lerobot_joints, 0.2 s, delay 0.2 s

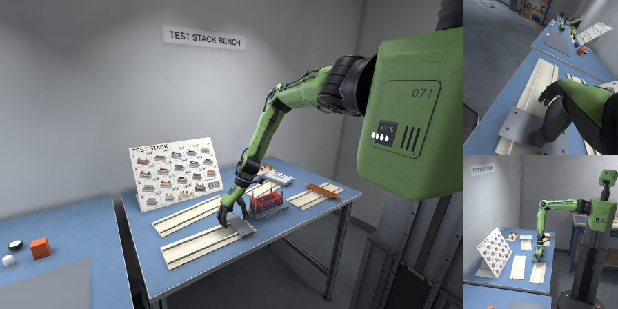R joints -62 80 101 -1 79, 245 -432 48, -13 12 -98, 99 12 -12, 69, tips 15 5 125, 24 89 125, 6 89 126, -10 40 66. Torso joints 830. Base. Camera 474 227 559, -29 -90 -32, -95 31 1
{"j1.pos": -62.1, "j2.pos": 80.3, "j3.pos": 100.8, "j4.pos": -1.2, "j5.pos": 78.7, "grip.pos": 72, "thumb_x.pos": 14.6, "thumb_y.pos": 4.6, "thumb_z.pos": 124.6, "index_x.pos": 23.8, "index_y.pos": 88.7, "index_z.pos": 125.4, "middle_x.pos": 6.2, "middle_y.pos": 88.9, "middle_z.pos": 125.7, "ring_x.pos": -10.2, "ring_y.pos": 40.5, "ring_z.pos": 66.4, "t1.pos": 829.6, "forward.pos": 0.0, "left.pos": 0.0, "turn_left.pos": 0.0}

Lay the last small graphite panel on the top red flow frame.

{"j1.pos": -62.8, "j2.pos": 79.2, "j3.pos": 90.9, "j4.pos": 19.7, "j5.pos": 65.3, "grip.pos": 72, "thumb_x.pos": 14.7, "thumb_y.pos": 4.3, "thumb_z.pos": 124.6, "index_x.pos": 23.8, "index_y.pos": 88.9, "index_z.pos": 125.4, "middle_x.pos": 6.2, "middle_y.pos": 88.8, "middle_z.pos": 125.7, "ring_x.pos": -10.2, "ring_y.pos": 40.4, "ring_z.pos": 66.5, "t1.pos": 829.6, "forward.pos": 0.0, "left.pos": 0.0, "turn_left.pos": 0.0}
